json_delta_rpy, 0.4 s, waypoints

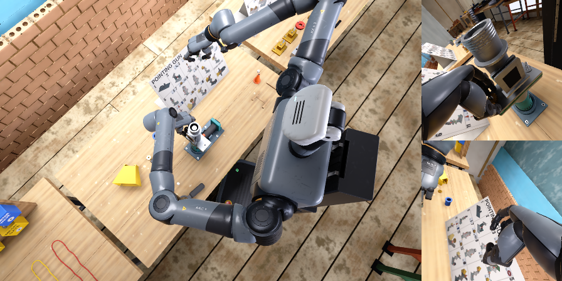R 470 -370 334, 0 0 -100, 94 34 1, 16, tips 17 24 108, 26 68 109, 6 44 75, -13 40 66. L 447 -97 182, -7 5 -100, 60 80 0, 29, tips 17 -24 124, 26 -70 125, 6 -70 124, -13 -40 66. Base. Camera 229 252 1302, 8 -28 -96, -96 -28 0

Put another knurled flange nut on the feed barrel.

{"right": {"position": {"x": -0.1, "y": 0.0, "z": 0.1}, "thumb": {"thumb_x": 0.0, "thumb_y": -0.3, "thumb_z": 0.0}, "index": {"index_x": 0.2, "index_y": -0.3, "index_z": 0.2}, "middle": {"middle_x": 0.0, "middle_y": 0.0, "middle_z": 0.1}, "ring": {"ring_x": -0.2, "ring_y": -0.4, "ring_z": -0.5}}, "left": {"position": {"x": 0.1, "y": 0.4, "z": 3.9}, "rotation": {"roll": 2.9, "pitch": 3.7, "yaw": 1.2}, "grip": 0.35, "thumb": {"thumb_x": 0.0, "thumb_y": 2.0, "thumb_z": 0.0}, "index": {"index_x": 0.0, "index_y": -2.0, "index_z": 0.0}, "middle": {"middle_x": 0.0, "middle_y": -2.0, "middle_z": 0.0}, "ring": {"ring_x": -0.1, "ring_y": 0.0, "ring_z": 0.1}}}
